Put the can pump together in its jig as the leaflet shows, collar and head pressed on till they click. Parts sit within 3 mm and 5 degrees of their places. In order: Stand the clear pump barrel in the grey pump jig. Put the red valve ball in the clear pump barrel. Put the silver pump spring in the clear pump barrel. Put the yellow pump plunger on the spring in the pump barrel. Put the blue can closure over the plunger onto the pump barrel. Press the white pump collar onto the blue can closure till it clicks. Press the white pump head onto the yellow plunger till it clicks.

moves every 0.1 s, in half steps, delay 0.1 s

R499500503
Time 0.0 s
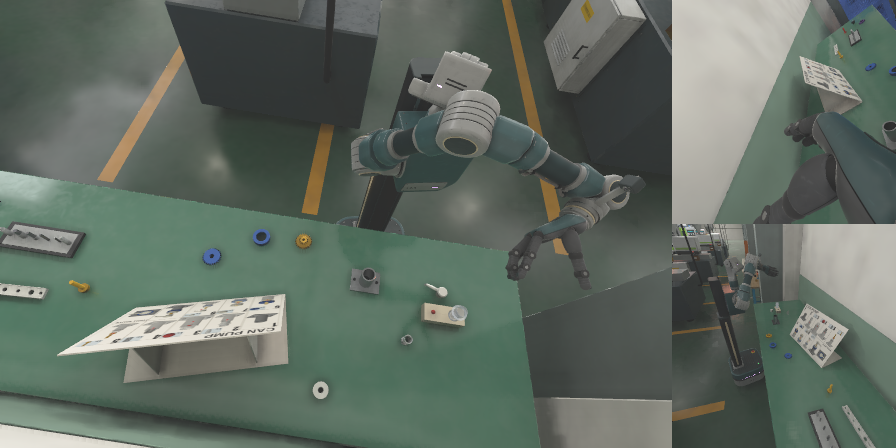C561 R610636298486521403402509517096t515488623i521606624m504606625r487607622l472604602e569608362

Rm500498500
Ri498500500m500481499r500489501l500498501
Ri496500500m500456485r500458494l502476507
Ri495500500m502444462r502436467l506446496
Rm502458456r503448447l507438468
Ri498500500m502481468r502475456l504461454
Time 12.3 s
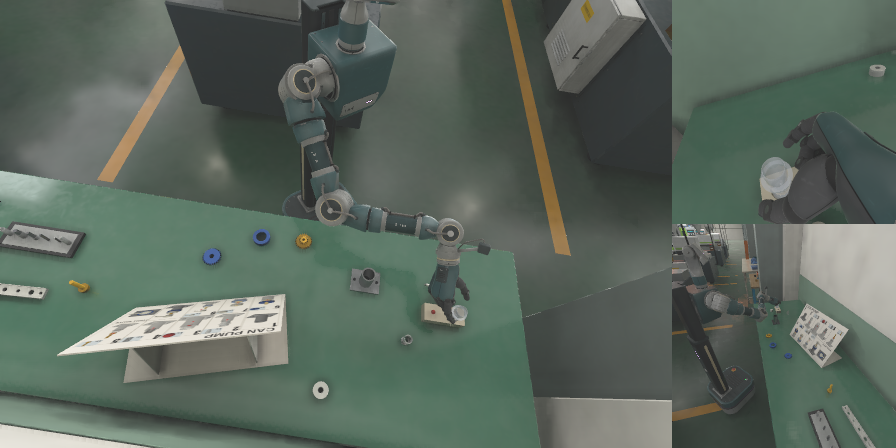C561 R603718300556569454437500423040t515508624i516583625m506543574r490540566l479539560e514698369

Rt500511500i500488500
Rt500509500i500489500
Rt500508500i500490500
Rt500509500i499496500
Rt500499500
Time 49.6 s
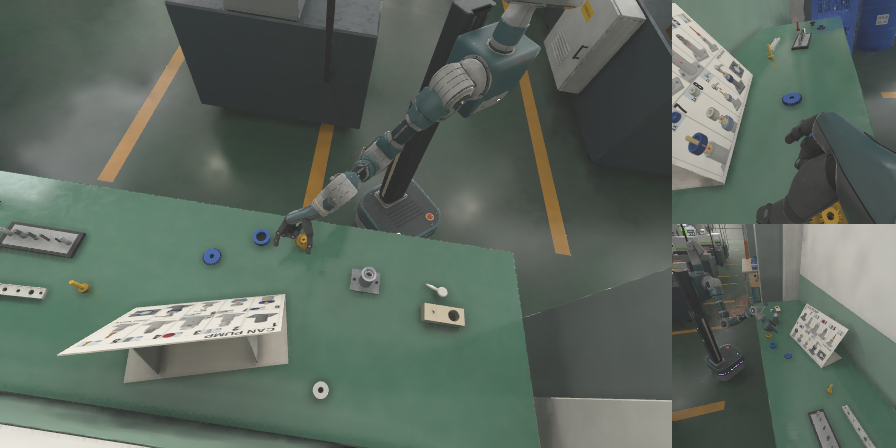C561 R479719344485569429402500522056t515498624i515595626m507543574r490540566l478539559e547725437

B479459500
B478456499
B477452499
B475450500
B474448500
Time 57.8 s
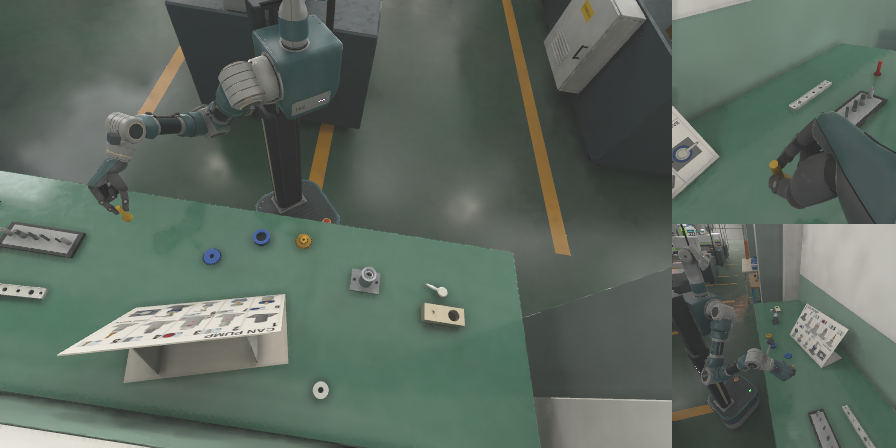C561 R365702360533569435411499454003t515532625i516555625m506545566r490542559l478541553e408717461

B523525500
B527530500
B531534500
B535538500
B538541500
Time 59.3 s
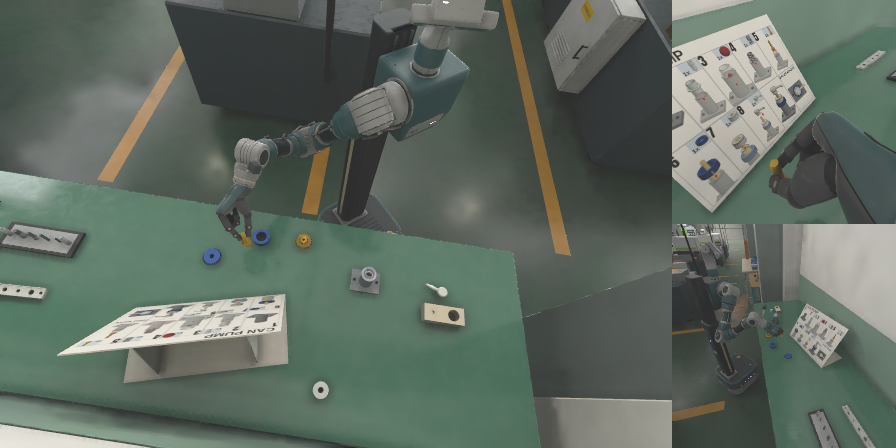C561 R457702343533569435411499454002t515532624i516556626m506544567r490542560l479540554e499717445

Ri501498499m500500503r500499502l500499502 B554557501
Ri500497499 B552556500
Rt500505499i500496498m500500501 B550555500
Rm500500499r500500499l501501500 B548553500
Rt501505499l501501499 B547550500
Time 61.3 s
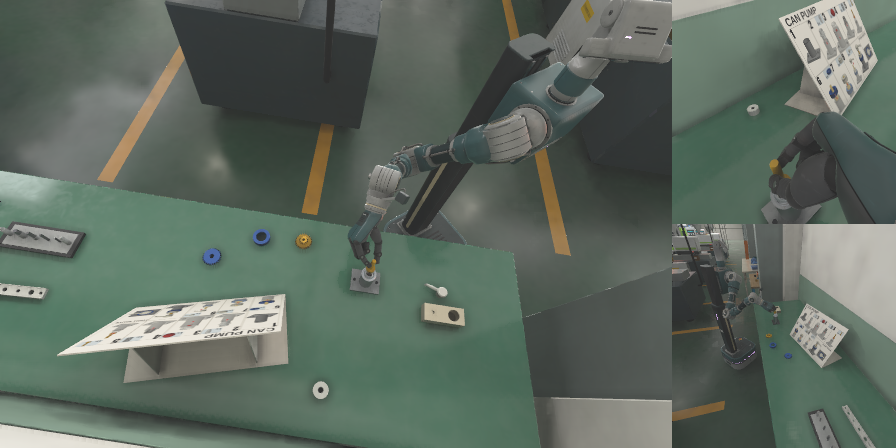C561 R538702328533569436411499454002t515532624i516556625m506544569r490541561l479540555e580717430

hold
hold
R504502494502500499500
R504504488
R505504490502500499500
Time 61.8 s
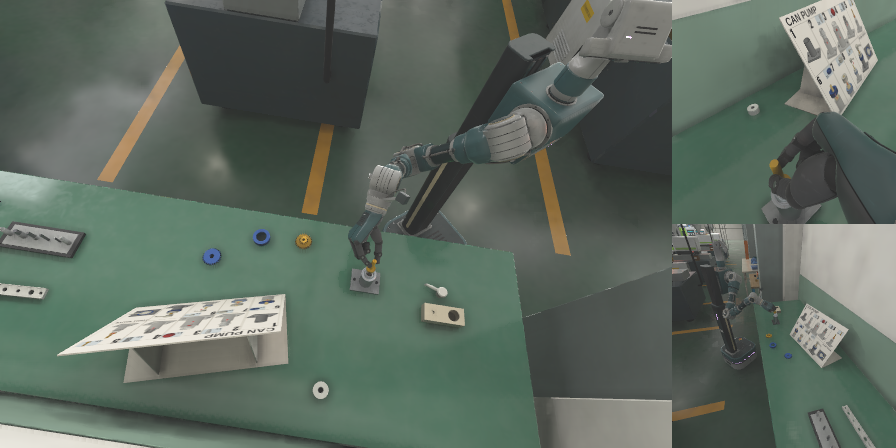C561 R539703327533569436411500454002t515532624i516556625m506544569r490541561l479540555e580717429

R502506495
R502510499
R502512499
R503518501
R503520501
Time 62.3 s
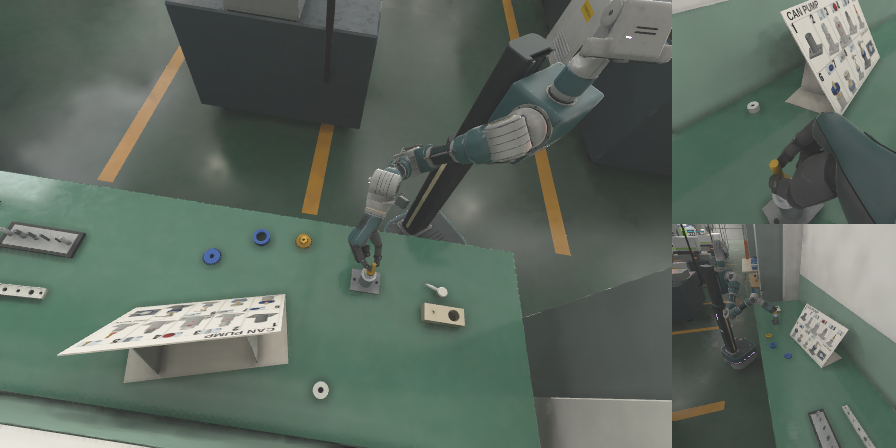C561 R539705327533569436411500454002t515532624i516556625m506544569r490541561l479540555e581718429

R503524501
R504522499
R504514499
hold
hold
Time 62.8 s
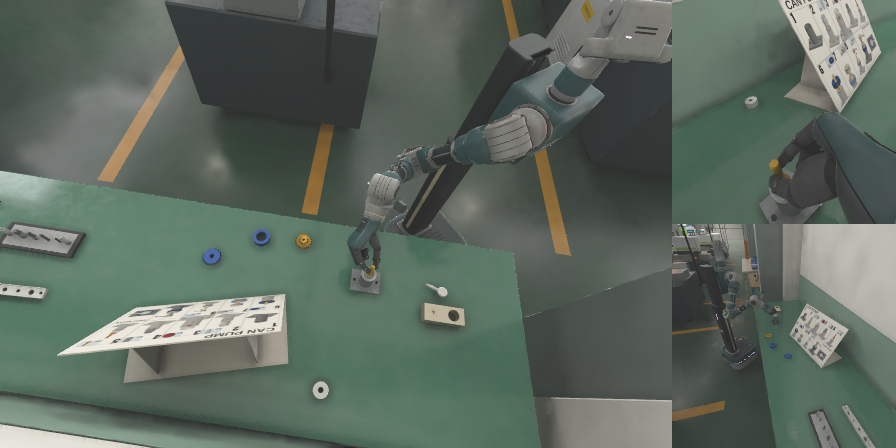C561 R539710327533570436411500454002t515532624i516556625m506544569r490541561l479540555e584719429

R502500499t500503499i500497499m500500499
Rt500501500i500499500
Rt500499500i500501500m500500501
R501500502t500499500i500501500m500500501
R491496514500508500500t500498500i500502500
R475494529501516502500t500497500i499503500
R452496542503526501500t500494500i499508500r500500501l500500501
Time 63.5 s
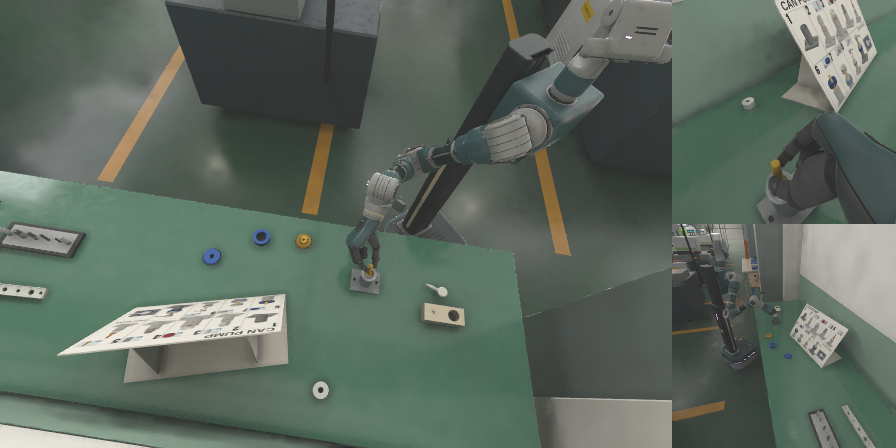C561 R536709329530570435409500458006t515530624i516558625m506544570r490541561l479540555e585719430

R434500551503532501500t500490500i499514500m500500502r500500502l500500502
R422506554503538501500t500486500i499518500
R418508553501540502500t500483500i499519500m500500502r500500502l500500502
R417510551501540502500t500482500i500518500m500500502r500500502
R417512551503540501500t500481500i500518500m500500503
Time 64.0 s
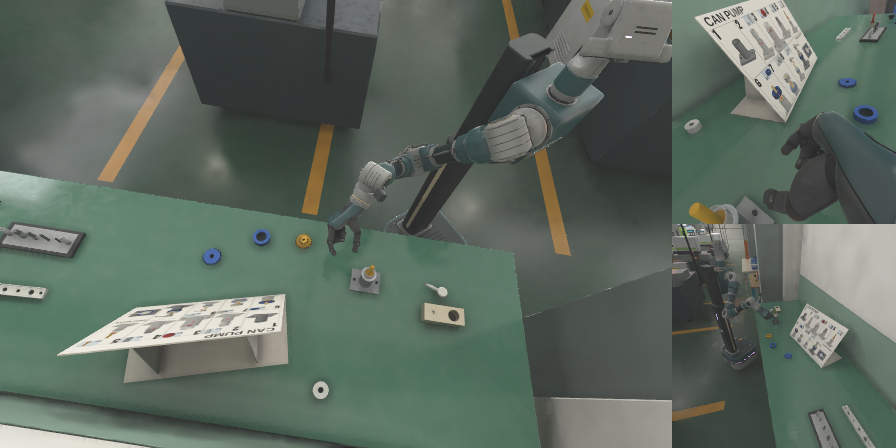C561 R516711342509571430401500488038t515510625i515582625m506544572r490541564l478540558e586720431

R416514550503542501500t501484500i501518500m500500502r500500502l500499501
R416516548503542501500t500483498i500516498r500499501
R415518546503540501500i500512498r500499501
R417518545503540501500r500499501l501500501
R417520545503542501500
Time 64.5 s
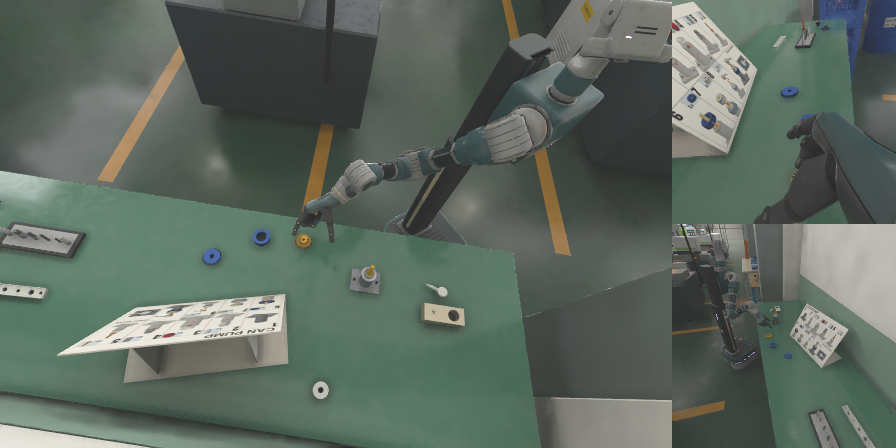C561 R493715354485572432402500522072t515488623i515606624m506544574r490540566l478539559e584721426

R417520545503542501500
R416524543500540500500
R416528543500540500500
R421536539503540501500
R430542536503538501500e476496456
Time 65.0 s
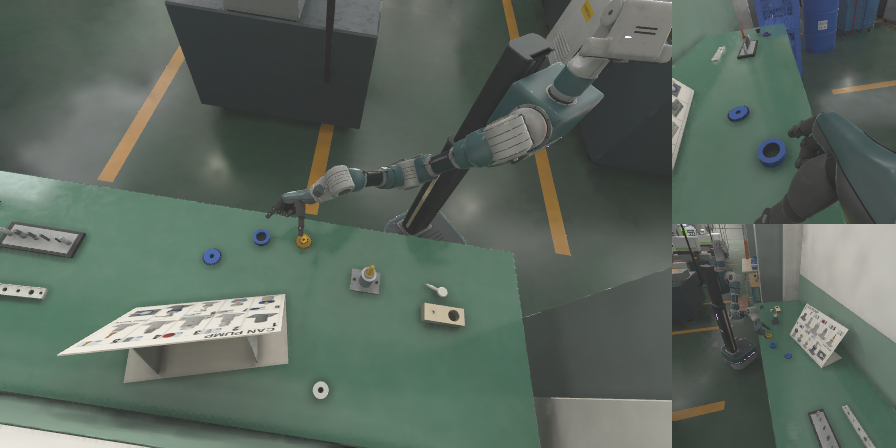C561 R471723366463573442416501554073t515487623i515606624m506544574r490540566l479539560e579721416

R454542524503532501500e484498463
R475538514503522501500
R491522504501512502500
hold
R501498497500502500500
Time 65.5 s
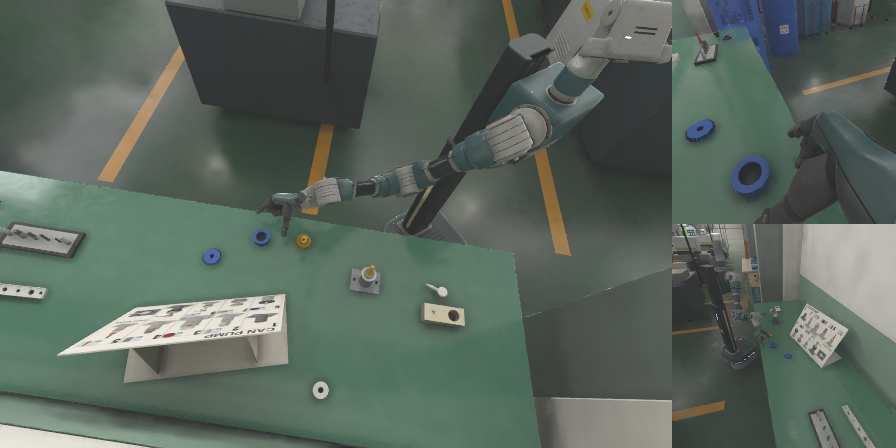C561 R463730370454573449426500567073t515487623i515606624m506544574r490540566l479539560e577722411

hold
R504498499
hold
R496504491t500511502i500495502
R482514470t500516502i500489502
R473524457t500516501i500489501
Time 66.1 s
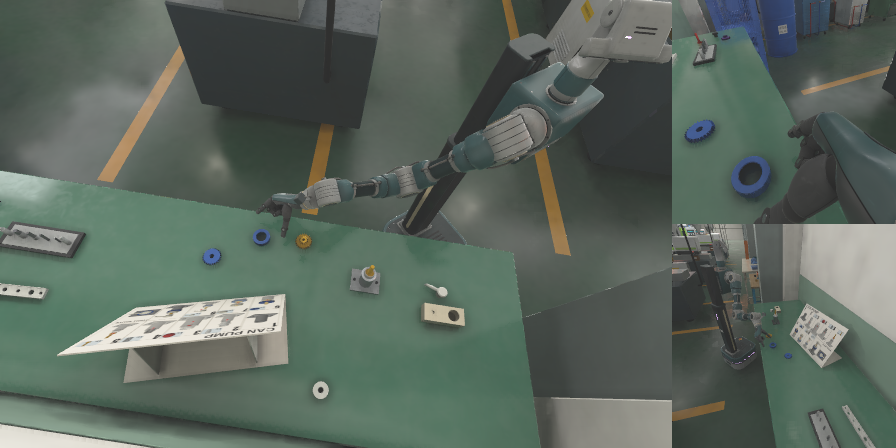C561 R463731369454573450426500567066t515493624i515603624m506544574r490540566l479539560e576721408

R471530460t500511500i500488500
R481526473t500510500i500489500
R490516485t500512500i500487500
R497506493t500512500i500488500
Rt501500500i500497500
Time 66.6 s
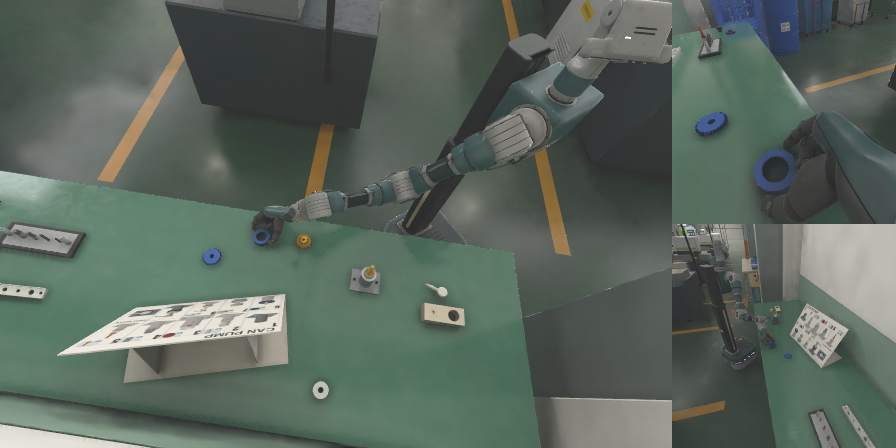C561 R457737361454573450426500567033t515515625i515581625m506544574r490540566l479539560e573719403

Rt501503500i501496500m500500499r500500499l500500499
Rt501507499i501493500m500500497r500500497l500500497
Rt500509499i500492500
Rt500509499i500491499m500500497r500500497
Rt500509499m500500497r500500497l501501498
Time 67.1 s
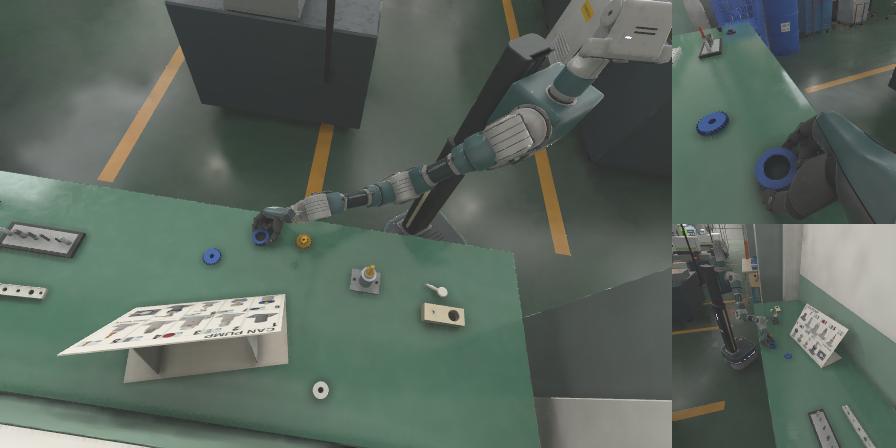C561 R457737361454573450426500567031t515516625i515580626m506544571r490540563l479539557e573719403

R504496500i501490499m500500497l501501498
R509482496498496501500i501491499m500500497r500500497l501501498
R521464492498488501500m500500497r500500497l500500498
R543446483498476501500
R567438474500468500500m500500497r500501497l500500498
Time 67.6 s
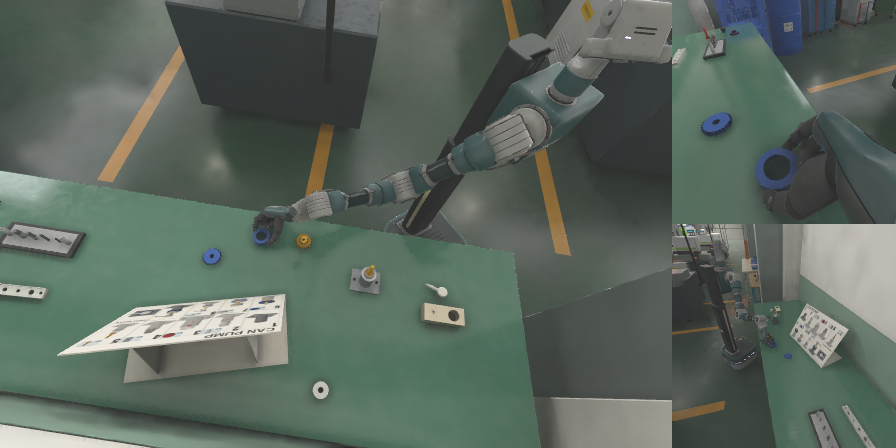C561 R461731359458573446421500561031t515516625i515579625m506544566r490540559l479540554e574720406

R586438467500462500500e516502554
R593440462500458500500
R596444461500456500500m500501498r500501499l500501499
R596446459500458500500
R597448458500458500500
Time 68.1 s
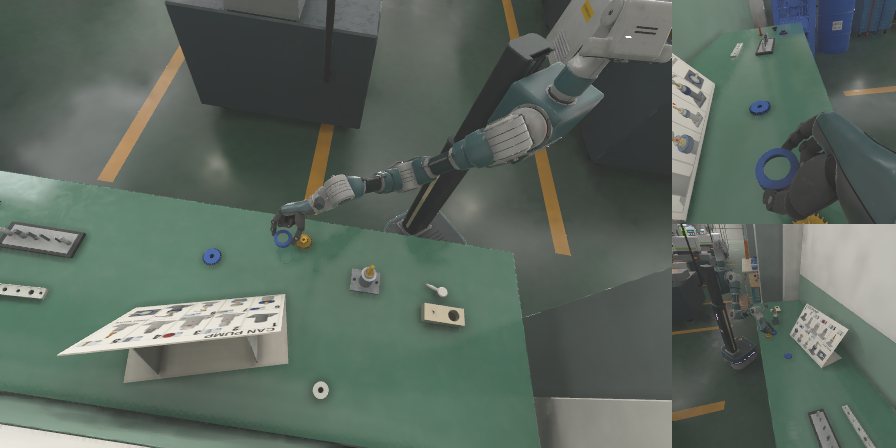C561 R483717350478573435405499532031t515516625i515579625m506545563r490541557l478541552e578720418

R597450458499458498500r499501499l500501499
R599452457499456498500
R599452457500456500500
R599454457500456500500
R601456457500458500500e486484518
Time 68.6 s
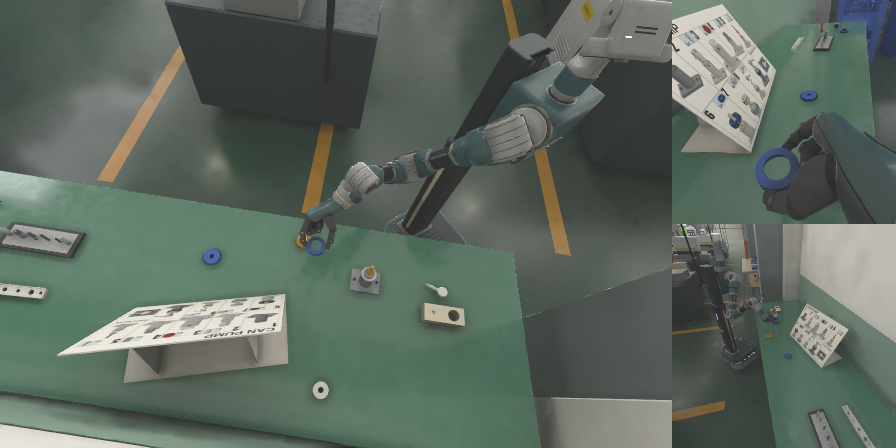C561 R508705340502573431400499497031t515516625i515579625m506545563r490542556l478542551e579718425

R601460457501458497500
R602464454501458497500
R600472455499458498500
R595482457500460500500
R571500468500468500500
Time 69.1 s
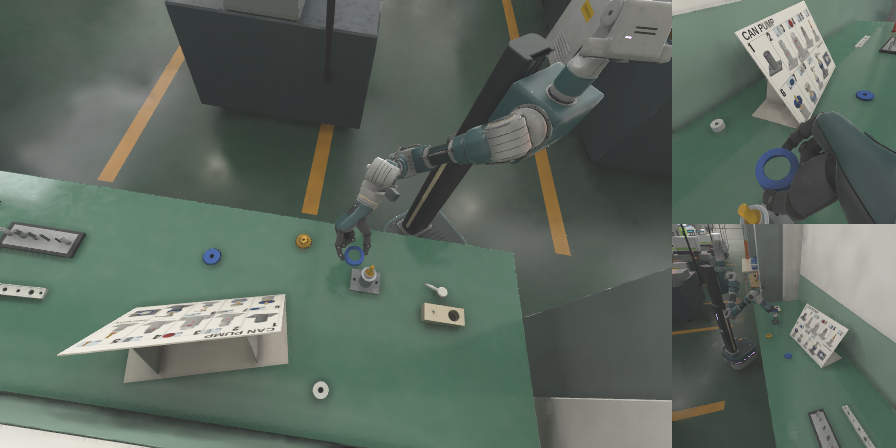C561 R533697329525573437407500463031t515516625i515579625m506545563r490542556l478542551e576716426

R546514480500478500500
R522516491
hold
hold
R502500499500498500500
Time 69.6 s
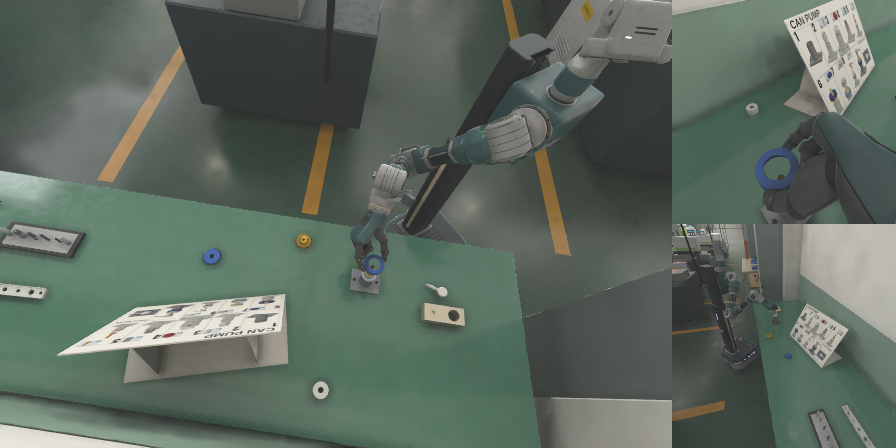C561 R539699327531573439411499454031t515516625i515579625m506545563r490542556l478542551e577717426

hold
hold
R502498499
R503506501
R503520501
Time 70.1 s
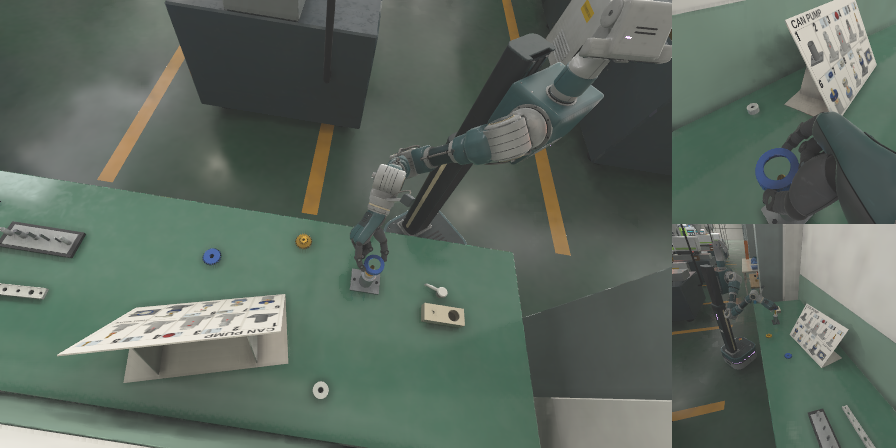C561 R539700327532573440412500453031t515516625i515579625m506545563r490542556l478542551e577717426

R503538501
R503552501
R503558501
R503556501
R502546499
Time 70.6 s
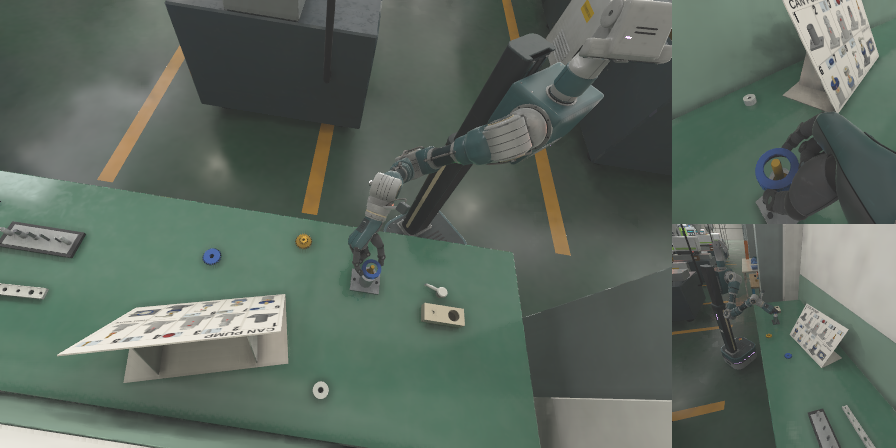C561 R539713327532573440412500453031t515516625i515579625m506545563r490542556l478542551e584720428

R502532499
R504524499500502500500
R504520499
R502518499
R503516501
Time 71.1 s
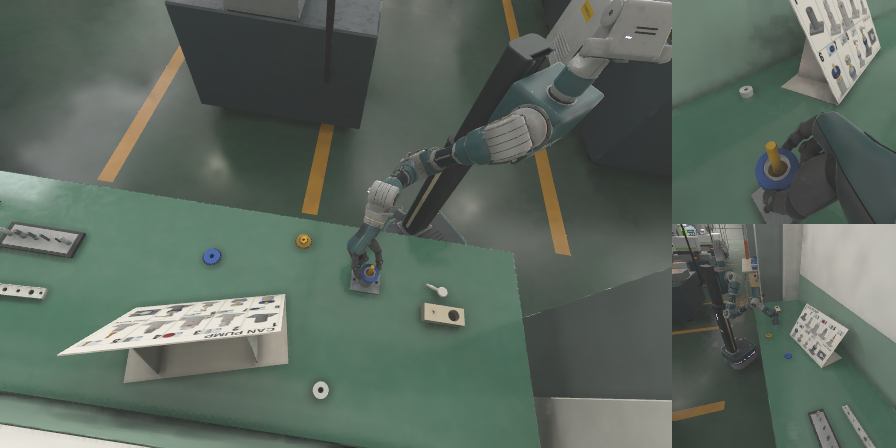C561 R539719327531573439411500454031t515516625i515579625m506545563r490542556l478542551e589722429

R503512501
hold
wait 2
R502500499t500505500i500496500
R502502499t499500500i500499500
Rt500499500i500501500
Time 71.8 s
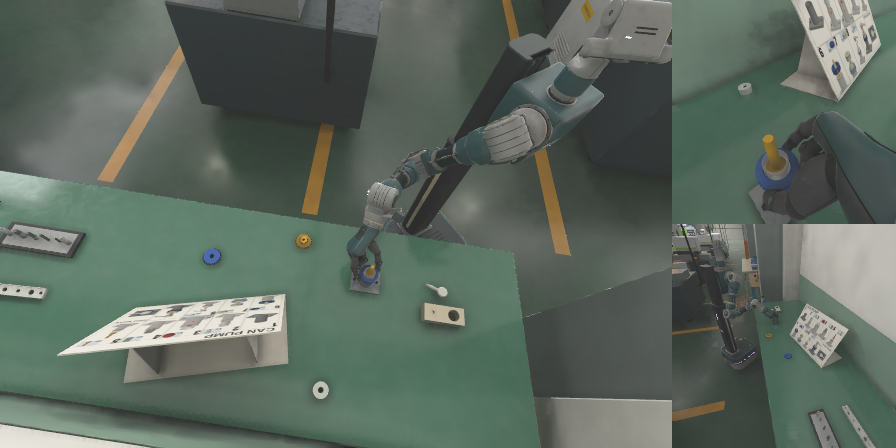C561 R539721327531573439411500454032t515515625i515579625m506545563r490542556l478542551e590723429

R502496499t500498500i500502500
R502476499500504500500t500498500i500502500
R499452496498510501500t500497500i500503500
R490424487498518501500t500492500i500508500m500499504r500500503l501498502
R481408473499524498500t500487500i500513500m500499506r500499504l500499502
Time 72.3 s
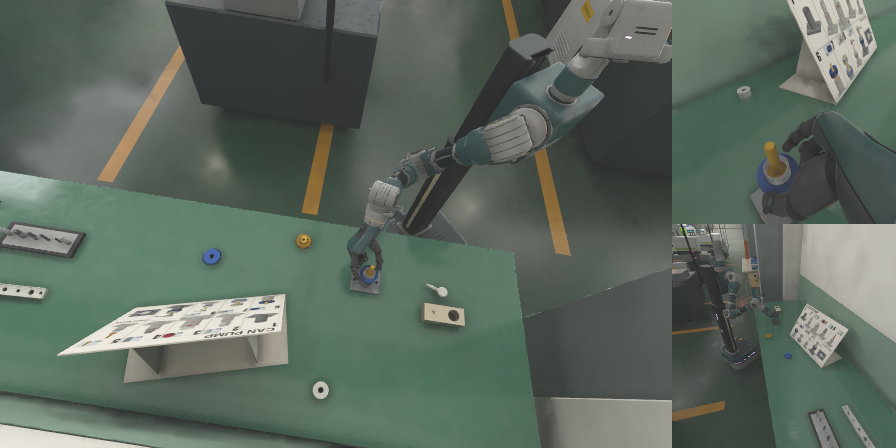C561 R538713326527573437409499460039t515511625i515584626m506545563r490542557l478542551e586722427

R467406453499528498500t500483500i500516500m500500506r501497505l500499504
R454420436498528501500t500484499i500513499m500500506r500499506l500499503
R447442420498528501500i500508499m500500505l501497504
R447462407498528501500m500499504r500501503l501498503
R450484399498530501500r500500502l501499504
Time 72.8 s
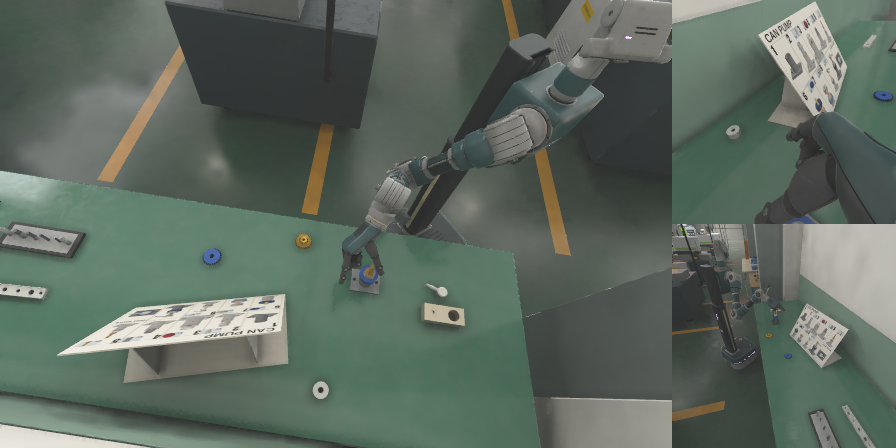C561 R527696312514572432402500480066t515491624i515600625m506544572r490540564l478539556e570717405

R453502396498530501500m500500501r500500502l500500502e471476408
R461520395498528501500m500500501e482478415
R468534395498528501500e494482417
R476550398498528501500l500501501e504488417
R481562402499530503500e512492420
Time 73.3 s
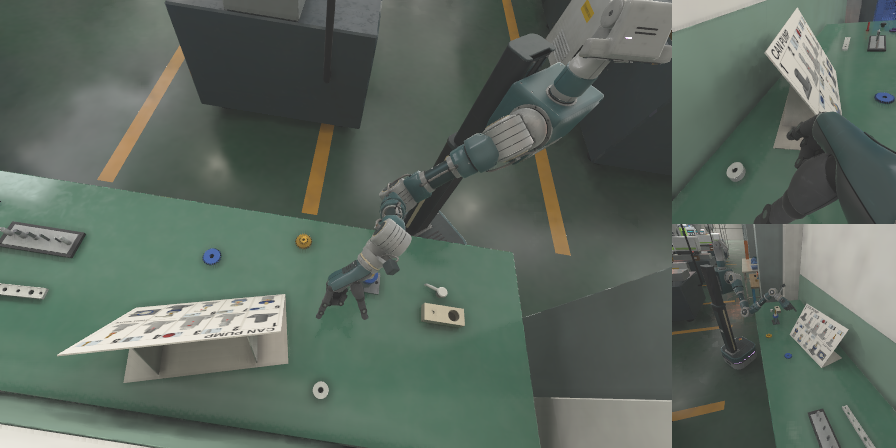C561 R516699286497571429400501504068t515490624i515602625m506543574r490540566l478539559e566712383

R489576410499530503500e521496426
R494586419496528501500e528498429
R501596435496528501500e534502439
R505600453498526501500
R506588472498520501500
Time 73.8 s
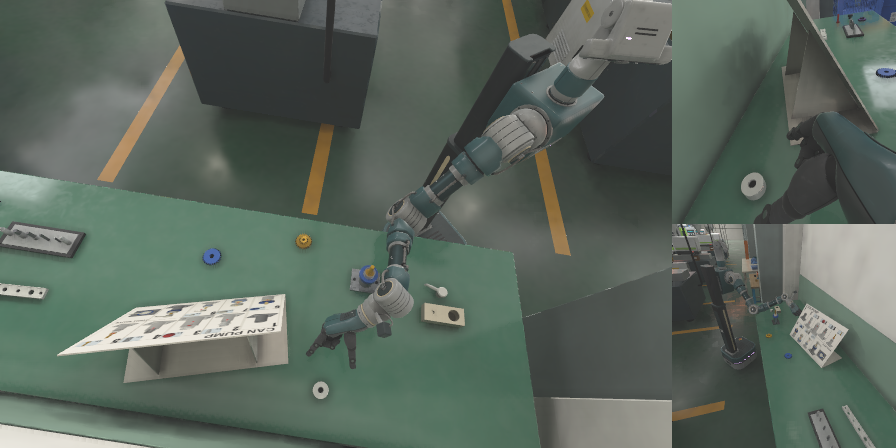C561 R512718266479569431404500529068t515490624i515602625m506543574r490540566l478539560e573712367

R506566487498514501500
R504536499
R503512503500504500500
hold
hold
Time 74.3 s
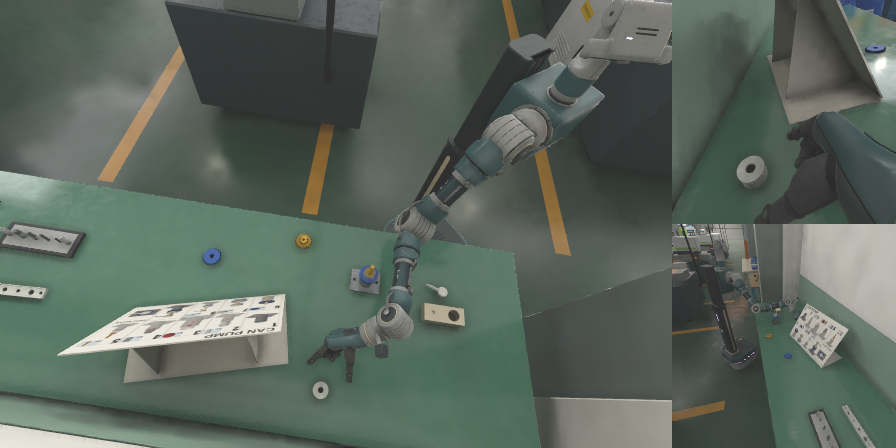C561 R513730263473569433407500538068t515490624i515602625m506543574r490540566l478539560e577713364

R501498502
hold
hold
R500496504
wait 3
R489510478t500507501i500495501
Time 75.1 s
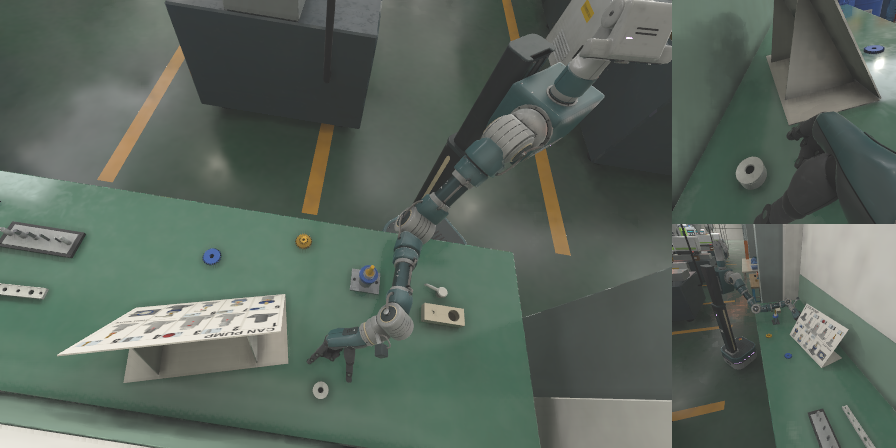C561 R512730263473569433407500538068t515490624i515602625m506543574r490540566l478539560e577713364

R478522455t500513501i500489501
R476528445t500513500i500490500
R481526456t500510500
R490518474t500509500i500494499
R496510489t500512500i500489500
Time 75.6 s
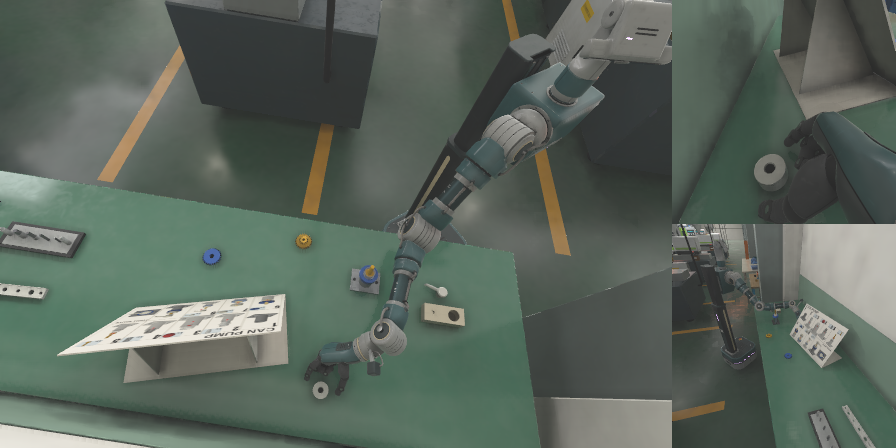C561 R508735252473569433407500538047t515505625i515590625m506543574r490540566l478539560e577706352

R499502498t500511500i500488500
Rt500509500i500489500
Rt500509500i500488500
R501500504t500508500i500494500
Rt500502500i500494500
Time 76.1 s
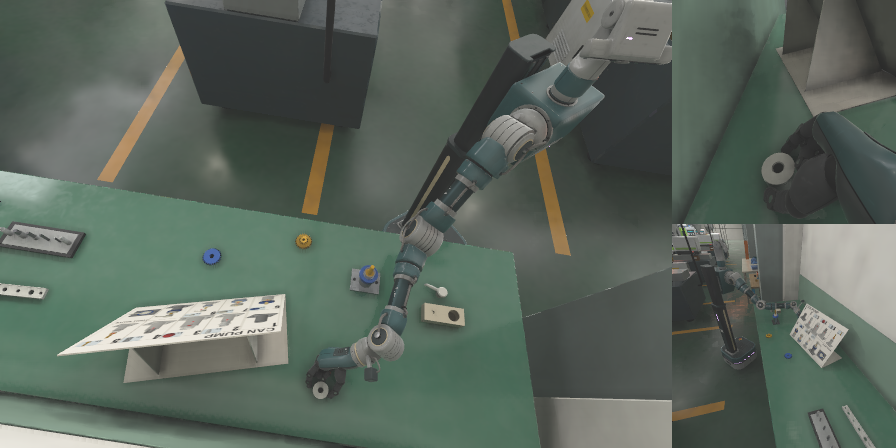C561 R507736251473569433407500538023t515520625i515573626m506543574r490540566l478539560e578705351

hold
Rt500504498i501491498m500500498r500500498l501500498
Rt500508498i501491498m500500497r500500497
Rm500500497l501500497
Rt501511498i501491498m500500497r500500497
R501498504m500500497r500500497l501500497
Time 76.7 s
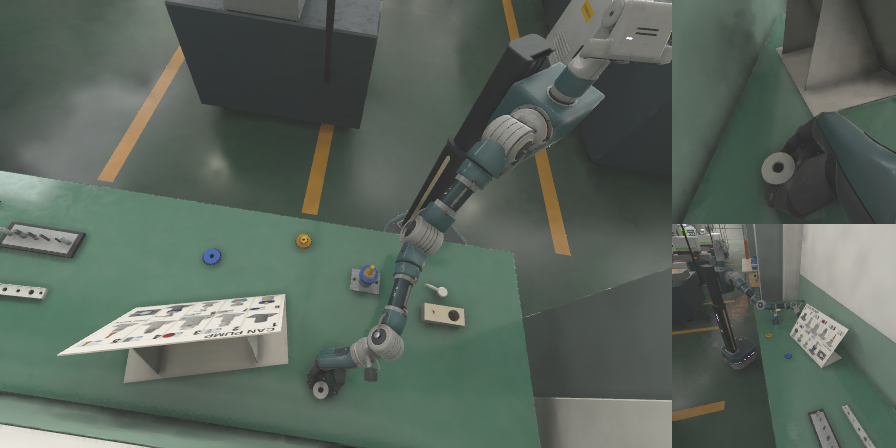C561 R507737251473569433407500538022t515520624i515570625m506543571r490540563l479539557e578705351

Rm500500497
Rt500509499m500500497r500500497l500500498
R501498504m500500497l500500498
hold
R502486506m500500497r500501497l500501498
R504464509
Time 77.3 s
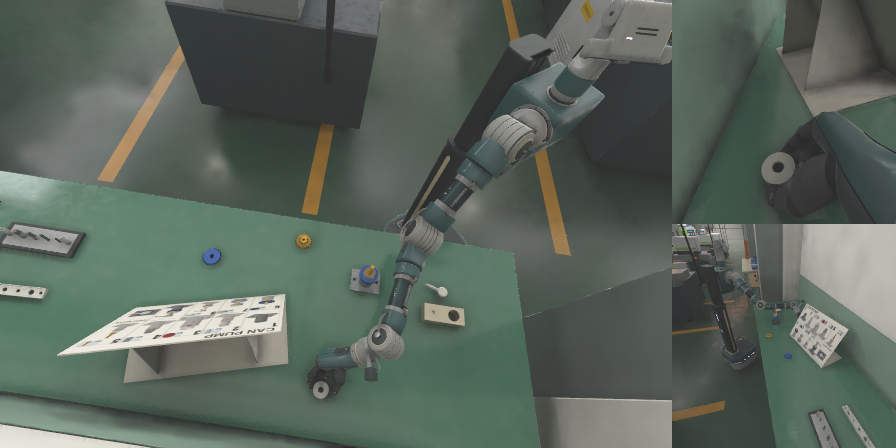C561 R508736252473569433407500538022t515520624i515570625m506543566r490540559l479540553e578706352

R503434520e481500518
R506412538t501510498m500501498r500501499l500501499e476504531
R506400555e475508540
R508400565e479510540
R511408573m500501500r499501499l500501499
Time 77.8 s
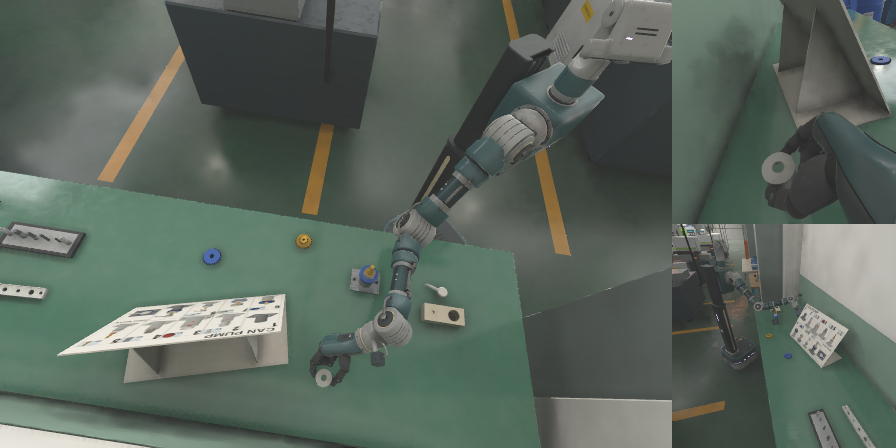C561 R509716261473569433407500538022t515520624i515570625m506544563r490542557l478541552e573708360

R513422583
R510446582
R508474570
R505496547
R505502524
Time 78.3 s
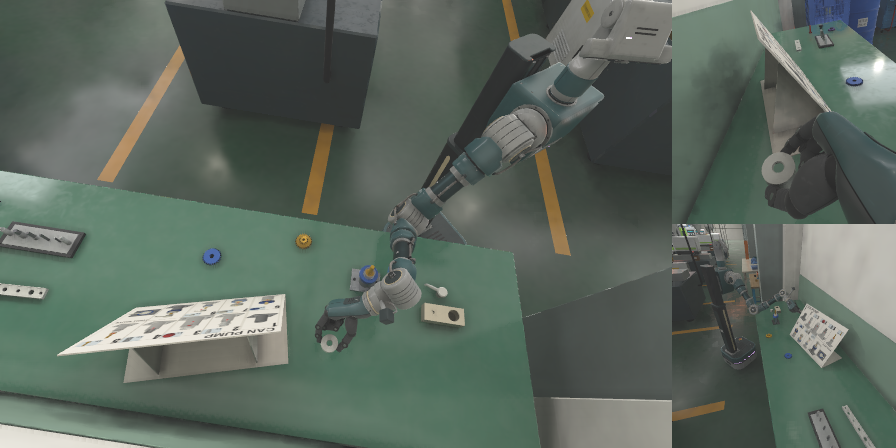C561 R511705278473569433407500537022t515520624i515570625m506545563r490542556l478542551e572713371

hold
hold
R501500502
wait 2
B497502500
B490509500
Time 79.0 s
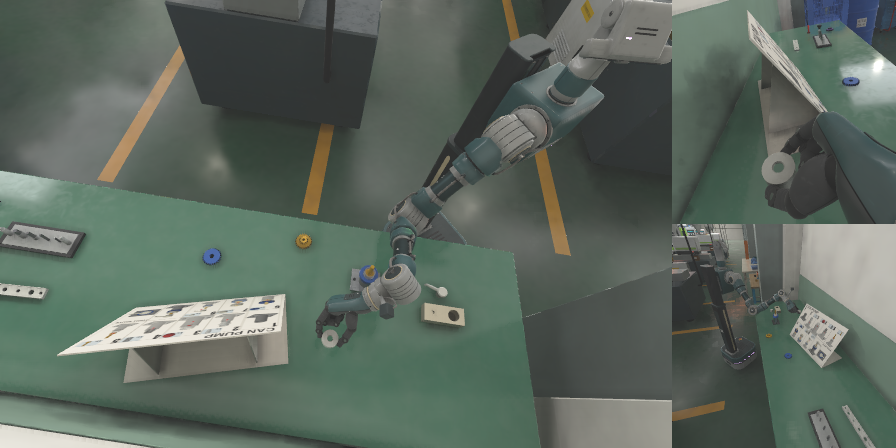C561 R511705279473569433407500538022t515520624i515570625m506545563r490542556l478542551e572714372

B478519500
B467530500
B458538500
B453542500
B452543501
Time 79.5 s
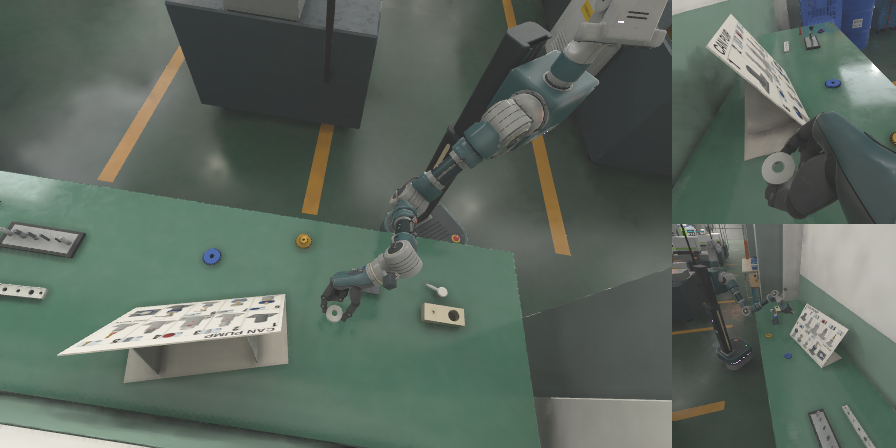C561 R515705304473569433407500538022t515520624i515570625m506545563r490542556l478542551e576714393

B454540501
B460535500
B469527500
B481518500
hold
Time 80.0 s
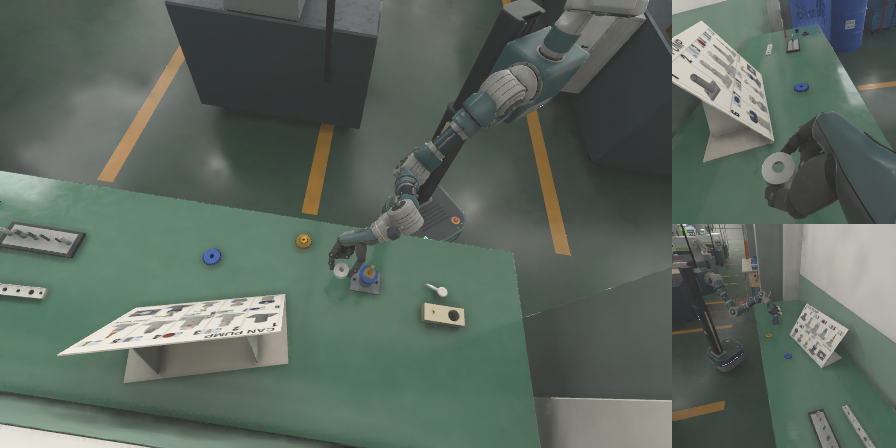C561 R518705326473569432407500537022t515520624i515570625m506545563r490542556l478542551e580714417

hold
hold
hold
hold
hold
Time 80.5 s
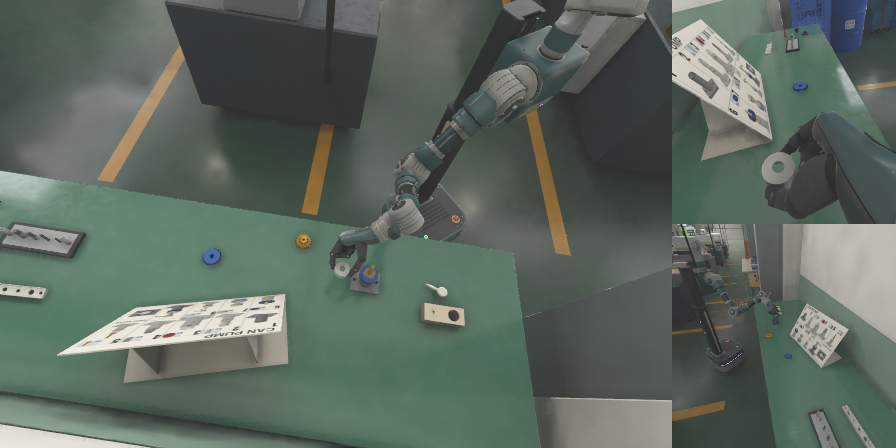C561 R519705324473569433407500537022t515520624i515570625m506545563r490542556l478542551e580714417

hold
hold
hold
hold
R508486505
R519474510
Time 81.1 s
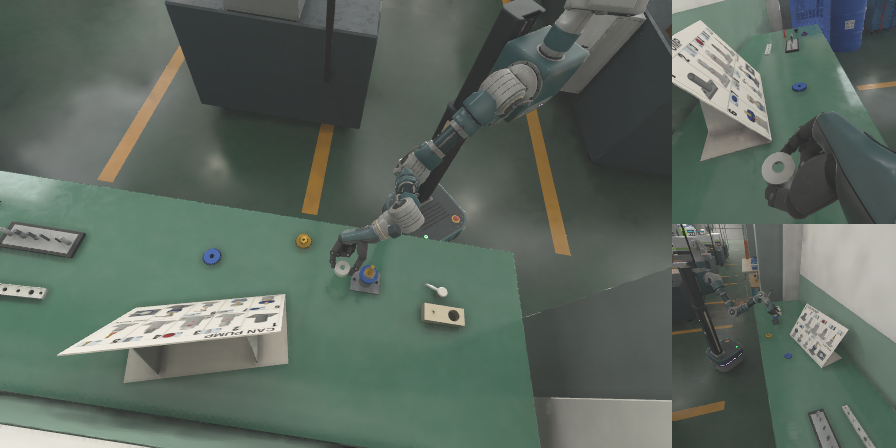C561 R519705325473569433407500537022t515520624i515570625m506545563r490542556l478542551e580714417

R540464519
R558466527
R570476531e513514512
R570488531e513516516
R555500526
